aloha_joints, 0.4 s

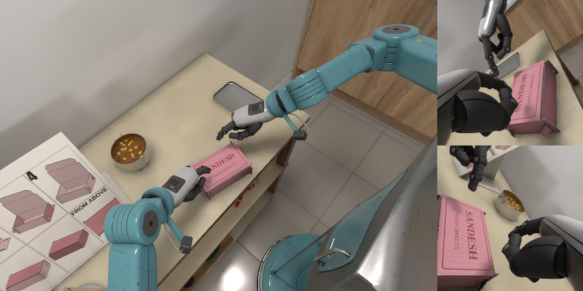R joints 71 40 -77 123 36 -64 49, 470 -54 919, 13 9 -99, 79 59 15, 0, tips 32 78 94, 29 110 122, 5 40 64. L joints 44 48 -37 114 81 -67 -26, 456 150 924, 5 -15 -99, -33 93 -16, 0, tips 33 -78 95, 29 -109 121, 6 -41 64. Torso joints 285. Base. Camera 240 245 1511, 38 -34 -86, -74 -68 -5
[0.774, 0.834, -0.641, 1.987, 1.422, -1.166, -0.459, 0.00, 0.033, -0.078, 0.095, 0.029, -0.109, 0.121, 0.006, -0.041, 0.064, 1.240, 0.698, -1.352, 2.151, 0.636, -1.117, 0.852, 0.00, 0.032, 0.078, 0.094, 0.029, 0.110, 0.122, 0.005, 0.040, 0.064, 0.285, 0.000, 0.000, 0.000]

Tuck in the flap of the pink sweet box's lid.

[0.931, 0.831, -0.618, 1.700, 1.545, -1.320, -0.657, 0.00, 0.033, -0.079, 0.095, 0.029, -0.110, 0.121, 0.006, -0.041, 0.063, 1.298, 0.917, -1.333, 2.288, 0.825, -1.077, 0.747, 0.00, 0.033, 0.078, 0.094, 0.029, 0.109, 0.122, 0.005, 0.040, 0.065, 0.285, 0.000, 0.000, 0.000]
